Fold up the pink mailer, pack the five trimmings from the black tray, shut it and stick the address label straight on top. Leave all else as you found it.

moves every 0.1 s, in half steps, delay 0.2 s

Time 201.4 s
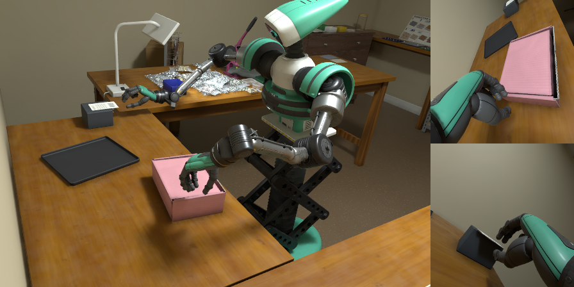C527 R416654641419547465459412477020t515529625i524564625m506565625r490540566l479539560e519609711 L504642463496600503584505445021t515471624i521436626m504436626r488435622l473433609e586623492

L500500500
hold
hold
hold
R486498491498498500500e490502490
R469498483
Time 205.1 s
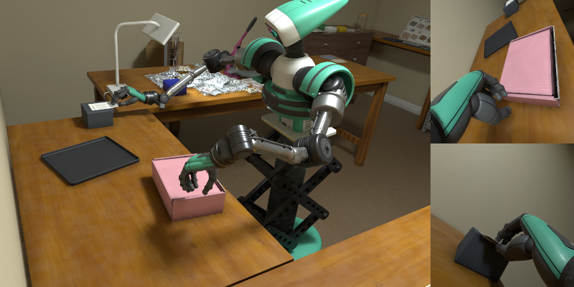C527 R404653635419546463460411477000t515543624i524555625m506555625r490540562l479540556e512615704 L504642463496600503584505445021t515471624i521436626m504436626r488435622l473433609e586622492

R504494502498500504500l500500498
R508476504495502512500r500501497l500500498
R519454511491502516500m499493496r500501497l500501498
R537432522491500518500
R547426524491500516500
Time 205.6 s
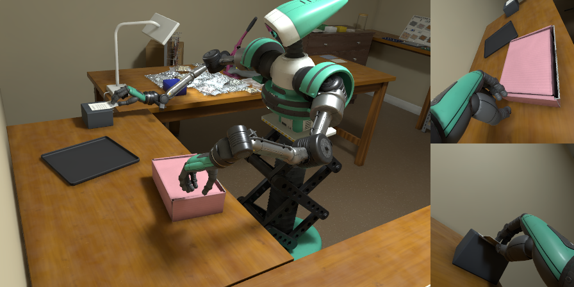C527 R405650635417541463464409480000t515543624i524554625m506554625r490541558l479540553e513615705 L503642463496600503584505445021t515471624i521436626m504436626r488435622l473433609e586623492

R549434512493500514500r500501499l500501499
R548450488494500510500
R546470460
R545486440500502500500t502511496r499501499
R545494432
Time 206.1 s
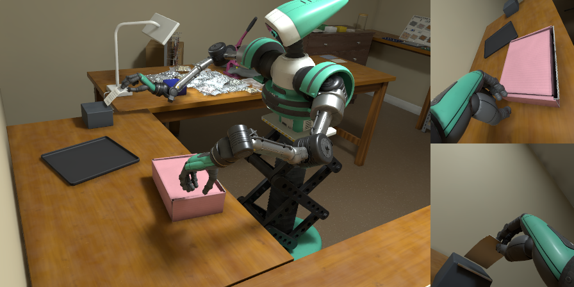C527 R417634636412528461476404486000t515543624i524554625m506554625r490542556l478542551e518607712 L504642463496600503584505445021t515471624i521436626m504436626r488435622l473433609e586622492

R543496430
R541498430500502498500
R541498432e481518479
R543498430e479520475
R543496430500502500500e479526471
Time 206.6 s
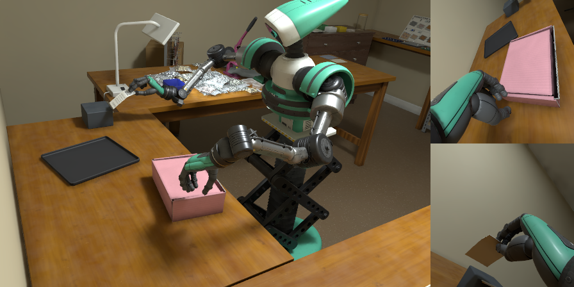C527 R428633618412529463474404486000t515543624i524554625m506554625r490542556l478542551e515612708 L504642463496600503584505445021t515471624i521436626m504436626r488435622l473433609e586622492

R545498430e479530469
R545498430 L500500500
R543498430502502498500
R541498432
R541498432
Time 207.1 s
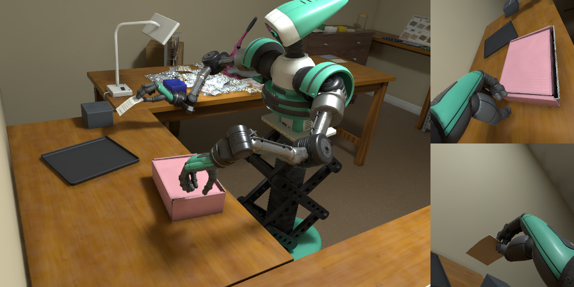C527 R440633600411530464474405486000t515543624i524554625m506554625r490542556l478542551e509620699 L504642463496600503584505445021t515471624i521436626m504436626r488435622l473433609e586623492

R543498434500502500500
R543496434e481532443
R545498432500502498500e481530439
R543498430
R543500430
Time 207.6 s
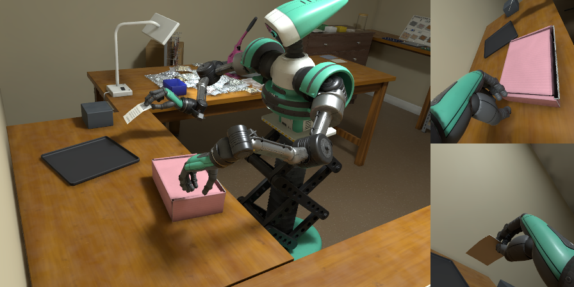C527 R451632581411531467472405486000t515543624i524554625m506554625r490542556l478542551e504629684 L504642463496600503584505445021t515471624i521436626m504436626r488435622l473433609e586622492

R541496432500502500500
R543498434502502498500e495526428
R545498434e497522426
R545498432500502500500e503522424
R545500430500502500500e509522422
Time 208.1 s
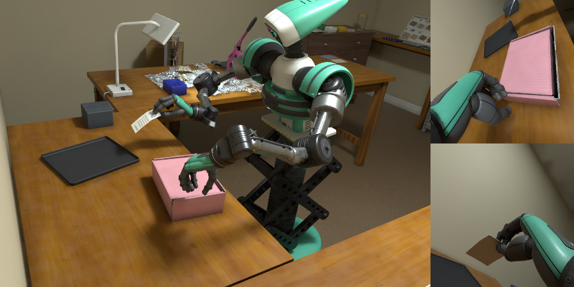C527 R463632563411532468471405486000t515543624i524554625m506554625r490542556l478542551e503638665 L504642463496600503584505445021t515471624i521436626m504436626r488435622l473433609e586623492

R545498432500502498500e511518421
R545498434e515514423
R545498432e519512423
R543496432502502500500e521508423
R543498432502502498500e525506423
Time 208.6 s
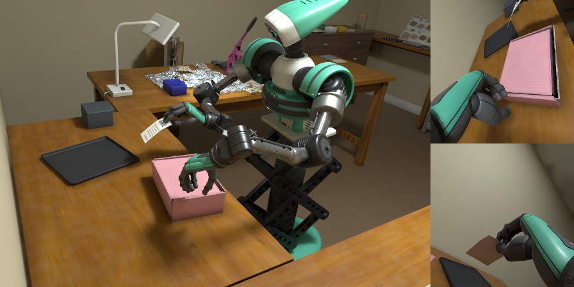C527 R474632545411533470469406487000t515543624i524554625m506554625r490542556l478542551e506642644 L504642463496600503584505445021t515471624i521436626m504436626r488435622l473433609e586622492

R545496430e529502423
R545496432500500498500e533498424
R545498434500502498500e535496428
R543498434e533484428
R543498432e529472427
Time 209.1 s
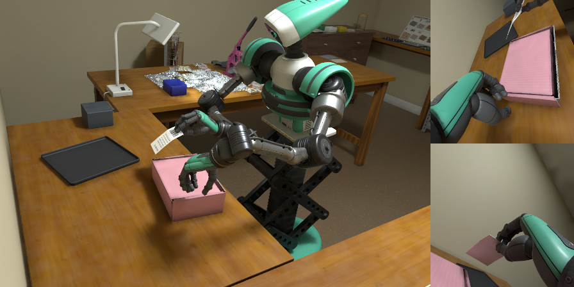C527 R486631526410535472468406487000t515543624i524554625m506554625r490542556l478542551e514643624 L504642463496600503584505445021t515471624i521436626m504436626r488435622l473433609e586623492

R543496432502502498500t501510496i498493497r500501500e531462427
R541498432e537462426
R530496449e532472447
R515498477
hold
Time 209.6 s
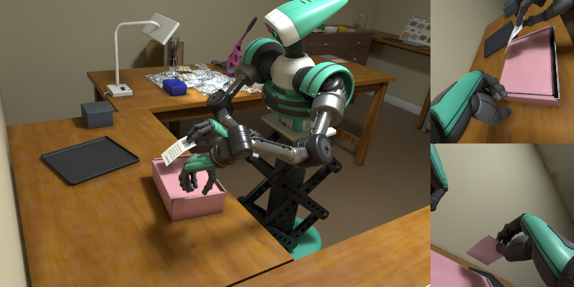C527 R497631508410535474467407487000t515543624i523553625m506554625r490543556l478542551e523634605 L504642463496600503584505445021t515471624i521436626m504436626r488435622l473433609e586623492

hold
hold
R500500500
hold
R498500498
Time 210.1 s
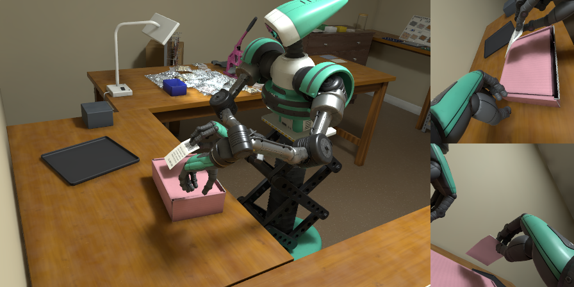C527 R498631507410536474467407486000t515543624i523553625m506554624r490543556l478542551e523634605 L504642463496600503584505445021t515471624i521436626m504436626r488435622l473433609e586623492

hold
hold
hold
R500506494502502500500
R497514488504502498500
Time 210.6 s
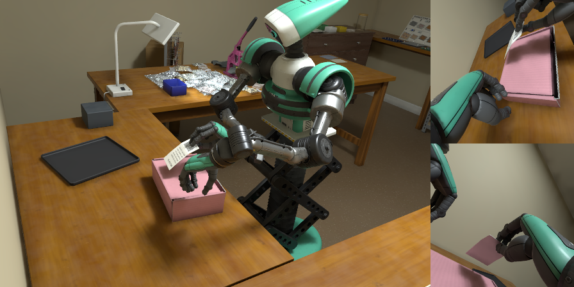C527 R497631506410536474467407486000t515543624i523553625m506554624r490543556l478542551e523634605 L504642463496600503584505445021t515471624i521436626m504436626r488435622l473433609e586623492

R498520490504500496500
R498522494502500494500
R498524500502500494500
R500526502
R504526504
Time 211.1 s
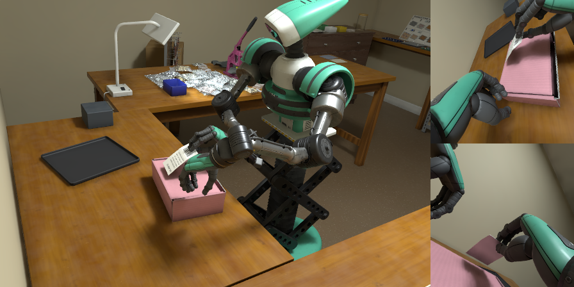C527 R497636504411539475464408484000t515543624i523553625m506554624r490543556l478542551e526635603 L504642463496600503584505445021t515471624i521436626m504436626r488435622l473433609e586623492

R506526502500500498500
R510526502502500496500
R512524503504500492500 L498500506
R512520505504500490500 L482500537498508498500
R510518506504500490500 L465502572498514498500
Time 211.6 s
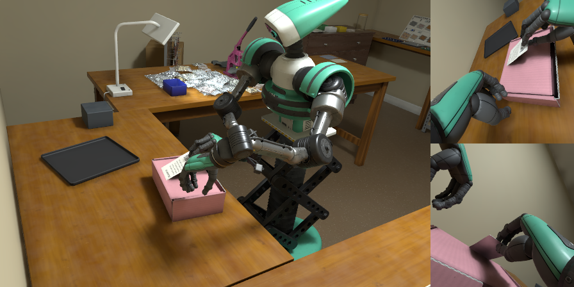C527 R498643505413542476461409483000t515543624i523553625m506554624r490543556l478542551e528638604 L504642463496600503584505445021t515471624i521436626m504436626r488435622l473433609e586623492

R510520504505500488500 L454504590498516498500
R510520504505500488500 L452506592498518498500
R508514502 L454504588500518498500
L458502584500518498500
L462506580500518498500
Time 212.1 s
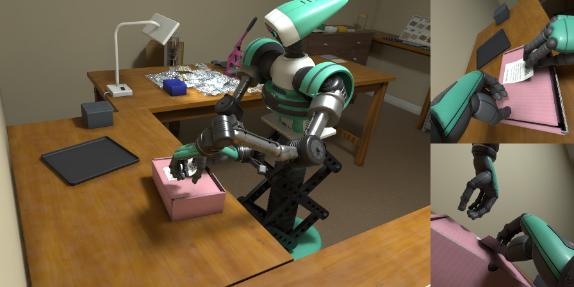C527 R501649506417552477452415480000t515543624i523553625m506554624r490543556l478542551e530640605 L494643483498600502576503435021t515471624i521436626m504436626r488435622l473433609e579626497

L467510572498516500500
L476520551498510500500
L487530531
L495538512
L500536504
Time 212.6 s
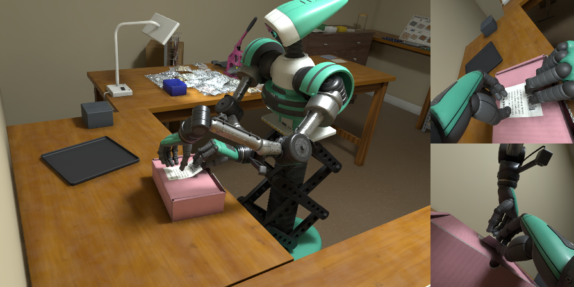C527 R501649506418552477452415480000t515543624i523553625m506554624r490543556l478542551e530640604 L485647500499600500567501425021t515471624i521436626m504436626r488435622l473433609e573629503

L502522500
hold
L500516498
hold
R500500500
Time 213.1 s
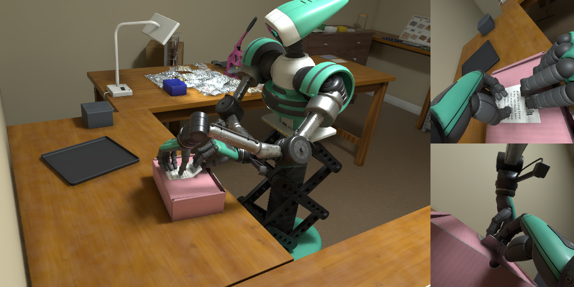C527 R501649506417552478452415480000t515542624i523553625m506553624r490543556l478542551e530640604 L485651501499600500567501426021t515471624i521436626m504436625r488435622l473433609e574630503

L500514500502500500500
Lm499499500
hold
Rt500509497i499494498m500495498
Rt500504499i500498499m500498499
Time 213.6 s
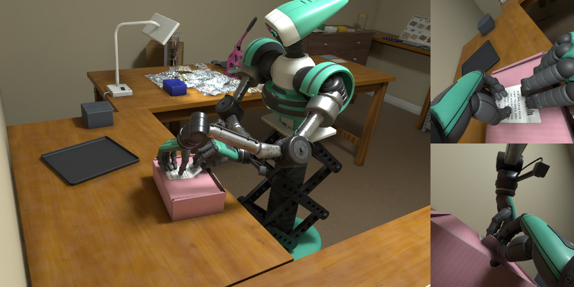C527 R501650506418552477452415480000t515542624i523553625m506553624r490543556l478542551e530640605 L485651501499600501567501426021t515471624i521436626m504435625r488435622l473433609e573630503

Rt500499500i500501500m500501500
Rt500499500 Lm501500500
Rt500498500i500502500m500502500
R498500498t500498500i500503500m500503500
Rt500495499i500505500m500505500 Lt499500501
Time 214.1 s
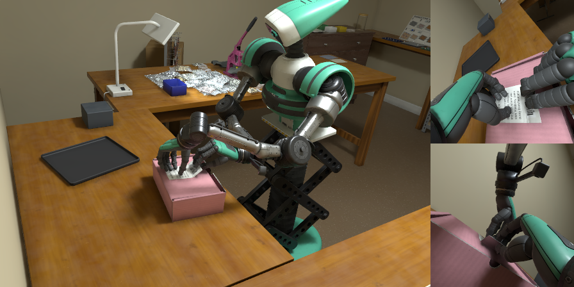C527 R501649506417552477452415480000t515540624i523554625m506555625r490543556l478542551e530640605 L485651501499600500567501426021t515471624i521436625m504435625r488435622l473433609e573630503

Rt500494499r500500503l500500503 Li500499500
Rt500494500m500503501r500498506l500499504
Rt500495501i500502501r500496505l501497504
Rr500498505l501498504
Rt500498500r500499505l500500503 Lt499501500
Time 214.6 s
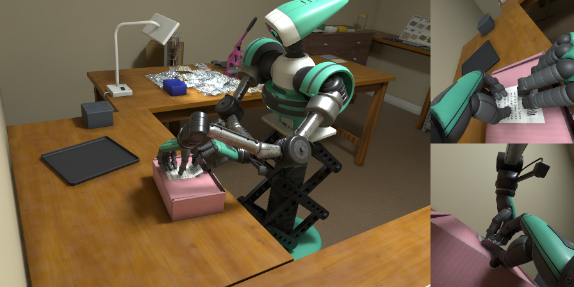C527 R501649506417552477452415480012t515532624i523560625m506560625r490541561l478540555e530640604 L485651501499600500567501426021t515471625i521435626m504435625r488435622l473433609e573630503

Rr500501503l500500503
Rt500499500r500500502
hold
Rt500500501l501500501
hold
Rt500501500
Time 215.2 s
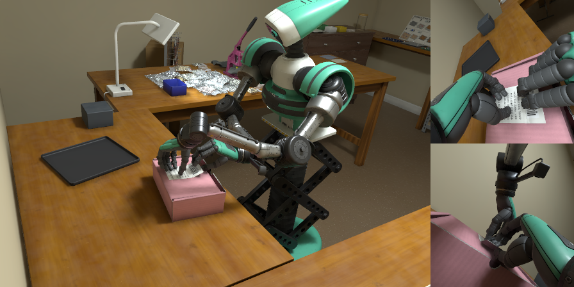C527 R501649506417552477452415480014t515531624i523561626m506560625r490540566l478539559e530640604 L485651501499600500567501426022t515471625i521435626m504435625r488435622l473433609e573630503

hold
Lt500501500
R498502498t500501500
hold
L500514498
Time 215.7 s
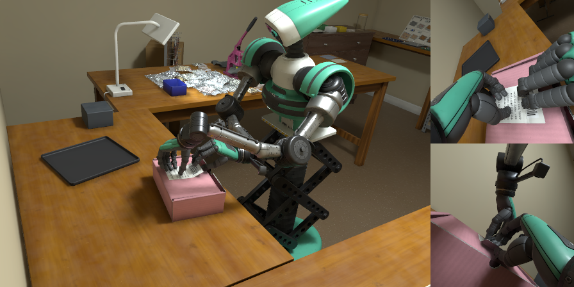C527 R501649506417552477452415480013t515532624i523561626m506560625r490540566l479539560e530640604 L485651501499600500567501426022t515471624i521435626m504435625r488435622l473433609e573630503

R500500500502500498500
R504494504
R510492508 Li500501500
R516494509 Lt499500500
R523496511
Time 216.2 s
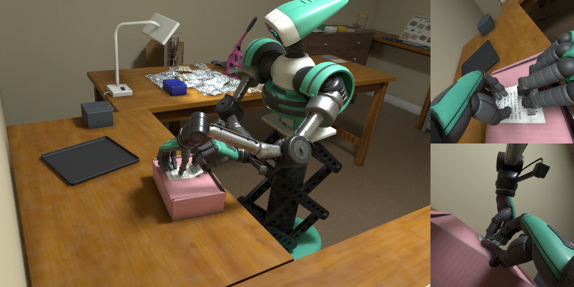C527 R501649506418553478451415479013t517532625i523561626m506560625r490540566l479539560e529640605 L485651501499600501567501426022t516471624i521435625m504435625r488435622l473433609e573630503

R527496511500498498500t497502499
R523496511t497502499
R521494517 Lt496500500i500498500
R515492529t498502499 Lm499499501
R502490548t501500500 Lt495501500
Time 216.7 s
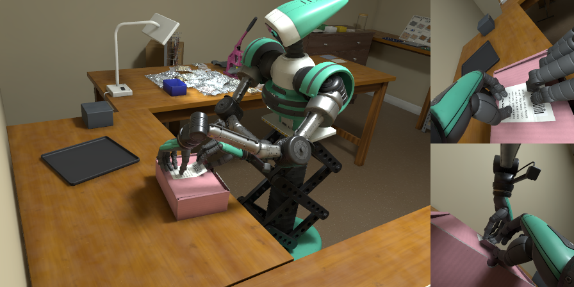C527 R506648509418553477451416479013t515532625i523561626m506560625r490540566l479539560e529642607 L485651501499600501567501426020t518471624i521437625m504436625r488435622l473433609e574630503

R489486563e458510548 Lt495501501
R473486575e449508560 Lt494501501
R458488584502502498500e447508572
R448492588e448506584 Lt494502500
R444494591502500498500e450502590
